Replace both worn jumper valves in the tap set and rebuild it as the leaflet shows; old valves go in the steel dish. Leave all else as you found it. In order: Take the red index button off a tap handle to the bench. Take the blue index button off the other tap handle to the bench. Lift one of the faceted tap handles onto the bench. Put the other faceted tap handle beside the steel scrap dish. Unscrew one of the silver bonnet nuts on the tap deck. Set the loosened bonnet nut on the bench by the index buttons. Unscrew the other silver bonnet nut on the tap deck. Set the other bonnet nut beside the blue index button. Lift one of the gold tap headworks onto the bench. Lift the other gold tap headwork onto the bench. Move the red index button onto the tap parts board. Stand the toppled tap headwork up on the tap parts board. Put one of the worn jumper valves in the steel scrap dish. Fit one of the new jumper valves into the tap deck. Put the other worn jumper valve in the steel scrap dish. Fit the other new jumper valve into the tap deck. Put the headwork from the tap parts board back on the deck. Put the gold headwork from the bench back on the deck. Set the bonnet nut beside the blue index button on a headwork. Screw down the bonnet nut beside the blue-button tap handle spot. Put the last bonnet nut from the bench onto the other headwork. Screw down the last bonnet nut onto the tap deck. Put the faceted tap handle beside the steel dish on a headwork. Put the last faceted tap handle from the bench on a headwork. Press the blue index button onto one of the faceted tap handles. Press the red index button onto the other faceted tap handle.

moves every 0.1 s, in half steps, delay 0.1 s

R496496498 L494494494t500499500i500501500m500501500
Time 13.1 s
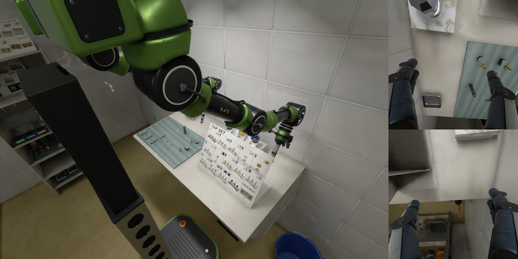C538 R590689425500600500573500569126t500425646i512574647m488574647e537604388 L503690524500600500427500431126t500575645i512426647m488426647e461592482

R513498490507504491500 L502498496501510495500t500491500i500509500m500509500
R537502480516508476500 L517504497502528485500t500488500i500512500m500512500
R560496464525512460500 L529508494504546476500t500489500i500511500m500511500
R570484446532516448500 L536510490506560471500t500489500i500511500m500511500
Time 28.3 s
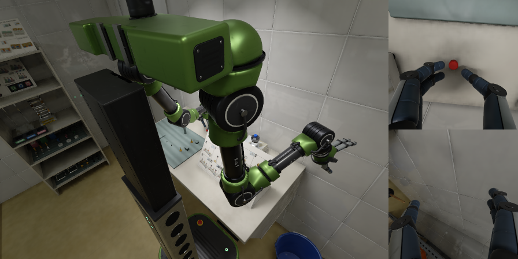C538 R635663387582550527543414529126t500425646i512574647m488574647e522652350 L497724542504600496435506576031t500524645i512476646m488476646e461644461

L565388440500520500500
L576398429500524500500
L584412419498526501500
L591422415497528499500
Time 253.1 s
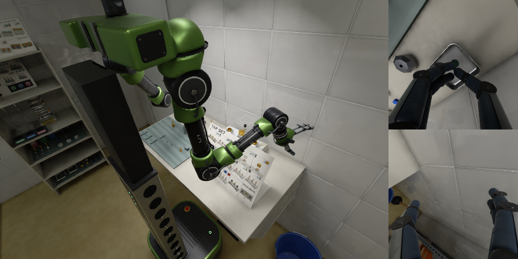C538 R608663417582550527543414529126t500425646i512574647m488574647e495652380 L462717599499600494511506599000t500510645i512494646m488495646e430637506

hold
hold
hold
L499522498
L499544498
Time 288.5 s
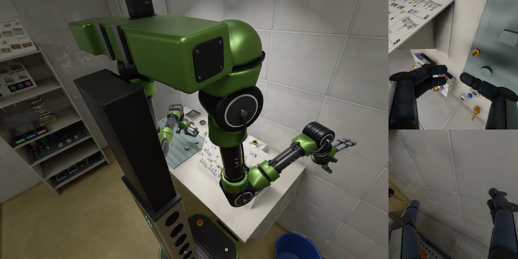C538 R635663387582550527543414529126t500425646i512574647m488574647e522652350 L477707493557578474446559560021t500520630i512482631m488482631e435651412

L504532495555592553500
L504534495554586552500
L504534495549576547500
L502528496539560537500
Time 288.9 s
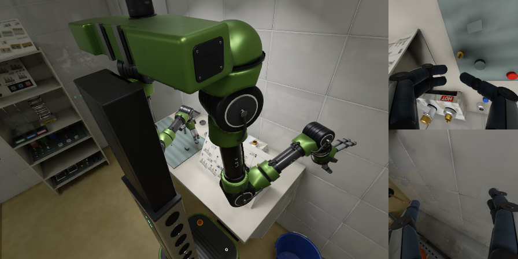C538 R635663387582550527543414529126t500425646i512574647m488574647e522652350 L477712492520596481474524593021t500520630i512482631m488482631e430651411

hold
hold
hold
hold
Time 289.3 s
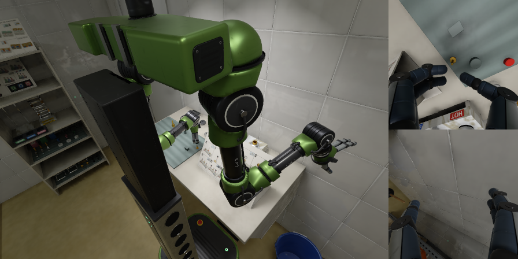C538 R635663387582550527543414529126t500425646i512574647m488574647e522652350 L477716492500600494496506600021t500520630i512482631m488482631e425650410

hold
hold
Lt500507506i500493506m500493506
Lt500524516i500477515m500477515
Lt500543517i500457517m500457517
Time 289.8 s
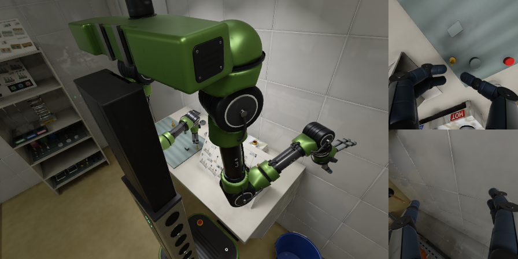C538 R635663387582550527543414529126t500425646i512574647m488574647e522652350 L477716492500600495497505600027t500523633i512479634m488479634e425650410

Lt500545511i500452510m500452510
hold
Lt500514499m500482498
Lt500507498i500494498
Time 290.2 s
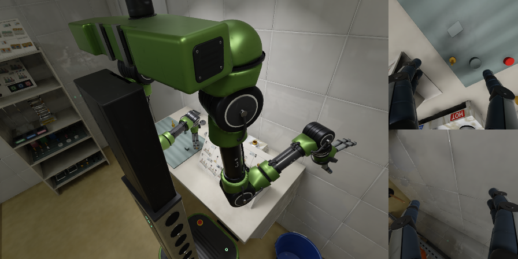C538 R635663387582550527543414529126t500425646i512574647m488574647e522652350 L477716492500600495497505600123t500570647i512430648m488430648e425650410

Lm500498499
Lt500499499i500503500m500504500
Lt500490499i500512500m500512500
Lt500489500i500512500
Lt500490499i500510499m500510499
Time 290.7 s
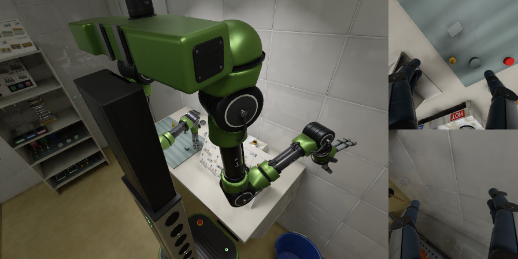C538 R635663387582550527543414529126t500425646i512574647m488574647e522652350 L477716492500600495497505600116t500568646i512434647m488434647e425650410

Lt500489499i500510499m500510499
Lt500489500i500511500m500510500
Lt500488500i500512500m500511500
Lt500488500i500513500m500512500
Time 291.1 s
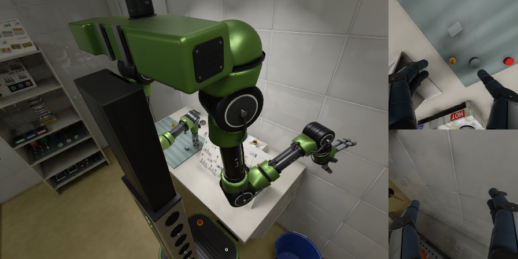C538 R635663387582550527543414529126t500425646i512574647m488574647e522652350 L477716492500600495497505600091t500555645i512447647m488446647e425650410

Lt500488500i500512500m500511500
Lt500488500i500512500m500512500
Lt500488500i500512500m500512500
Lt500488500i500512500m500512500
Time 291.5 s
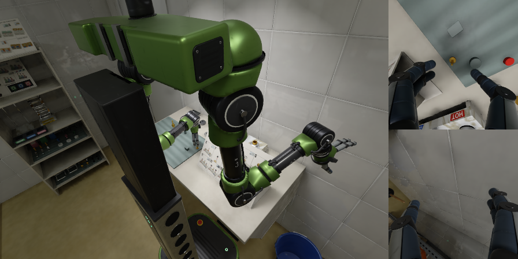C538 R635663387582550527543414529126t500425646i512574647m488574647e522652350 L477716492500600495497505600063t500541646i512461647m488459647e425650410

Lt500488500i500512500m500512500
Lt500488500i500512500m500512500
Lt500488500i500512500m500512500
Lt500492500i500507500
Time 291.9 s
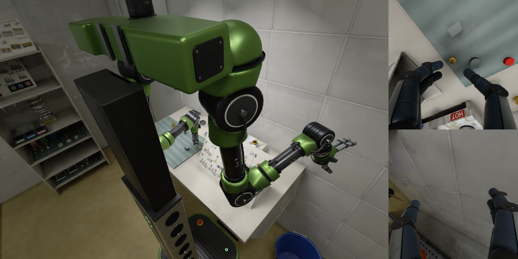C538 R635663387582550527543414529126t500425646i512574647m488574647e522652350 L477716492500600495497505600035t500526646i512475647m488473647e425650410

Lt500496499i500503499m500503499
Lt500497500i500503500m500503500
Li500502500m500502500
Lt500495498i500504499m500504499
Lt500499500i500501500m500501500
Lt500497499i500502499m500503499
Lt500501501i500501501m500502501
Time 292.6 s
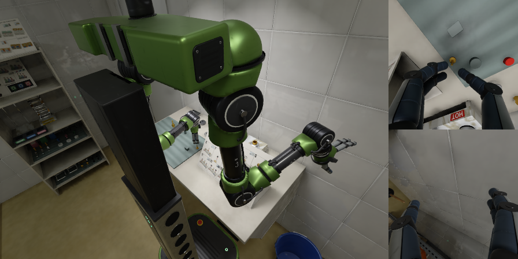C538 R635663387582550527543414529126t500425646i512574647m488574647e522652350 L477716492500600495497505600017t500517645i512483646m488482646e425650410

Lt500499500i500501500m500501500
L499502498t500501501i500500501m500501501
L506518494502502499500
L511536491
L511548491
L508548493500502500500
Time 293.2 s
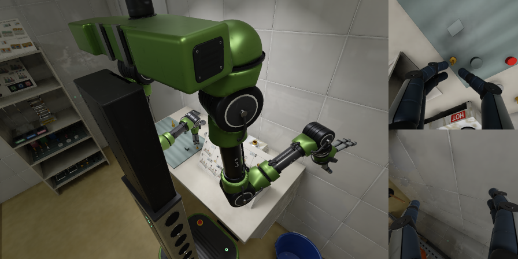C538 R635663387582550527543414529126t500425646i512574647m488574647e522652350 L478718492500600495497505600018t500518646i512483647m488483647e425650410

L502534496
hold
hold
L499502498
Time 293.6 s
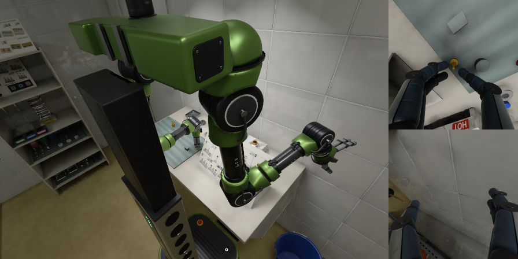C538 R635663387582550527543414529126t500425646i512574647m488574647e522652350 L479724491500600495498505600018t500518646i512483647m488483647e425650411

hold
hold
L500500500
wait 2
Lt500495500i500506500m500506500
hold
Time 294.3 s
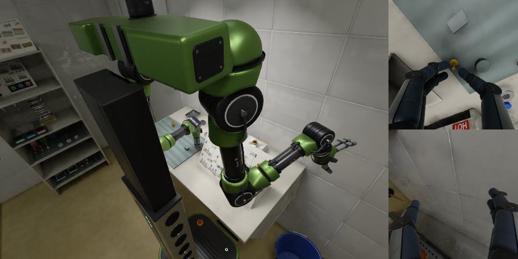C538 R635663387582550527543414529126t500425646i512574647m488574647e522652350 L479724491500600495498505600018t500518646i512483647m488483647e425650411

Lt500494500i500506500m500506500
Lt500494500i500506500m500507500
Lt500494500i500506500m500506500
Lt500494500i500506500m500506500
